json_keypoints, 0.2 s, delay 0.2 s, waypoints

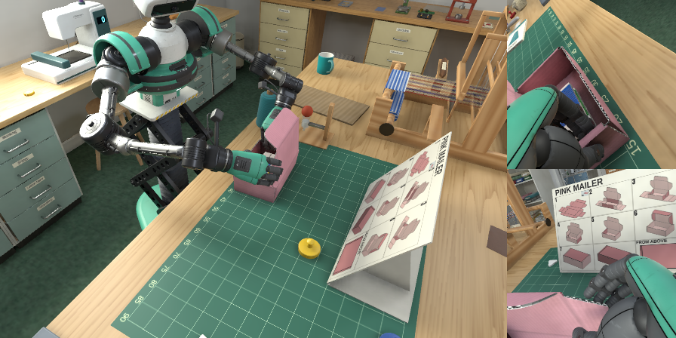R 652 -258 1050, 4 81 -58, 99 3 10, 36, tips 15 21 124, 21 72 126, 4 72 126, -12 73 121, -28 75 109. L 531 -36 932, 0 0 -100, 0 100 0, 3, tips 14 -39 123, 18 -57 125, 4 -56 125, -13 -55 121, -27 -53 109. Base. Camera 979 -888 1615, -39 66 -64, 85 53 3
{"right": {"points": [647.1, -355.1, 1119.7, 623.8, -258.3, 1047.0, 679.4, -256.7, 1052.8], "thumb": [15.2, 21.3, 124.2], "index": [20.8, 72.2, 125.7], "middle": [4.0, 72.1, 125.7], "ring": [-12.3, 73.4, 121.2], "little": [-27.7, 75.0, 109.2]}, "left": {"points": [530.8, -35.3, 1052.0, 531.3, -23.9, 931.9, 531.3, -47.2, 932.0], "thumb": [14.4, -38.5, 123.3], "index": [17.5, -57.3, 125.0], "middle": [3.9, -56.4, 124.7], "ring": [-12.6, -55.1, 121.3], "little": [-27.4, -53.0, 108.5]}, "base": [0.0, 0.0, 0.000]}

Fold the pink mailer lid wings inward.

{"right": {"points": [646.6, -355.8, 1120.7, 628.9, -259.1, 1048.2, 673.8, -257.9, 1053.0], "thumb": [15.2, 26.3, 124.2], "index": [20.8, 66.2, 125.7], "middle": [4.0, 66.1, 125.7], "ring": [-12.3, 69.3, 121.2], "little": [-27.7, 70.1, 109.2]}, "left": {"points": [530.5, -35.7, 1052.7, 531.0, -25.8, 932.7, 531.0, -45.8, 932.7], "thumb": [16.7, -68.6, 108.3], "index": [20.0, -36.2, 115.7], "middle": [4.2, -49.4, 120.7], "ring": [-12.5, -53.9, 120.9], "little": [-27.9, -52.8, 108.5]}}
